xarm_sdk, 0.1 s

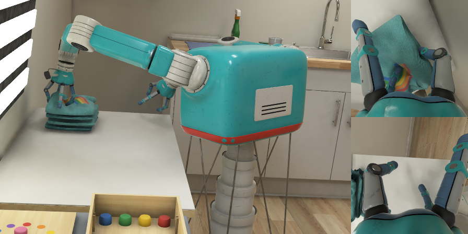R 484 19 812, 66 12 -74, -73 -15 -67, 66, tips 0 -40 123, 96 0 108, 0 39 123, -97 0 108. L 562 419 831, 7 16 -99, 44 88 17, 51, tips 0 31 123, 92 0 113, 0 -33 122, -96 0 108. Base. Camera -1111 1321 1343, 72 -64 -28, -65 -76 8
right.set_servo_cartesian([484.0, 18.6, 811.6, -137.8, -0.7, -79.2])
right.set_gripper_position(443)
right.move_thumb(0.0, -39.7, 123.0)
right.move_index(96.4, 0.0, 108.4)
right.move_middle(0.0, 39.4, 123.0)
right.move_ring(-96.5, 0.0, 108.3)
left.set_servo_cartesian([562.0, 419.1, 830.8, 170.2, -0.5, 153.5])
left.set_gripper_position(343)
left.move_thumb(0.0, 31.5, 123.2)
left.move_index(91.6, 0.0, 112.5)
left.move_middle(0.0, -32.8, 122.4)
left.move_ring(-96.3, 0.0, 108.4)
base.move(0.0, 0.0, 0.0)

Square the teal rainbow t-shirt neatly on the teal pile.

right.set_servo_cartesian([484.0, 18.5, 811.5, -137.8, -0.7, -79.3])
right.set_gripper_position(446)
right.move_thumb(0.0, -39.1, 123.0)
right.move_index(96.2, 0.0, 107.9)
right.move_middle(0.0, 39.1, 123.1)
right.move_ring(-95.8, 0.0, 109.0)
left.set_servo_cartesian([564.1, 422.1, 831.2, 169.3, -0.6, 153.5])
left.set_gripper_position(452)
left.move_thumb(0.0, 38.4, 123.2)
left.move_index(95.8, 0.0, 108.5)
left.move_middle(0.0, -43.8, 122.4)
left.move_ring(-96.6, 0.0, 108.0)
